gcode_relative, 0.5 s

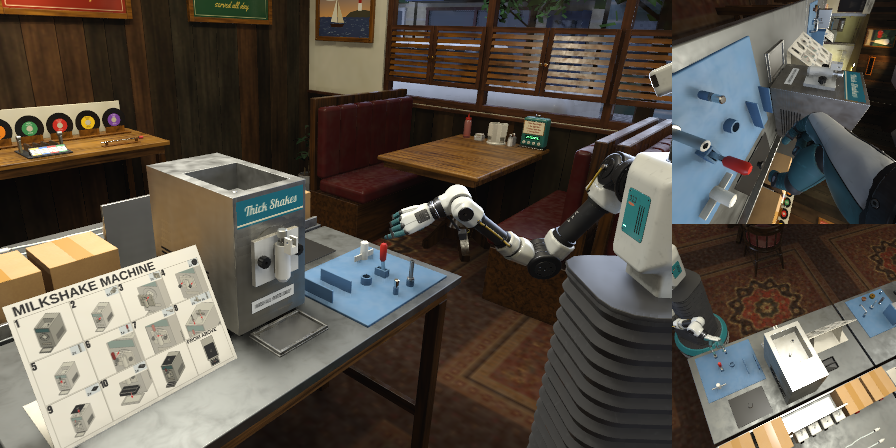R 583 -356 177, 55 -59 -59, 71 70 -3, 29, tips 15 16 124, 15 77 126, 7 43 74, -10 40 66, -21 39 59. Base. Camera 761 1063 759, 0 -93 -36, -100 -2 3

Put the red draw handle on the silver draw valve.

G91 G1 X-7.9 Y-25.6 Z-61.0 A0.0 B-1.6 C3.5 S29.4
